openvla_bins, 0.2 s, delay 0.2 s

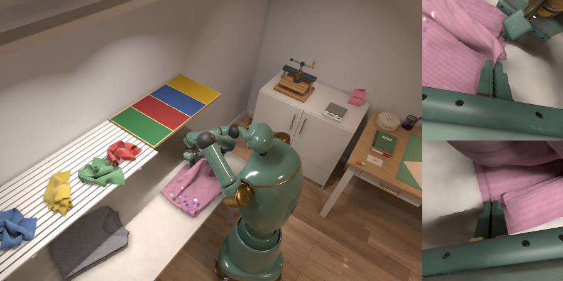R -119 168 1938, 4 87 49, -56 43 -71, 2. L -22 128 1824, -56 53 63, 26 -61 75, 3. Base. Camera 2302, 8 -71 -70

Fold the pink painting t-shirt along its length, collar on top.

134 125 125 128 128 128 0 128 128 128 128 128 128 0 128 128 128
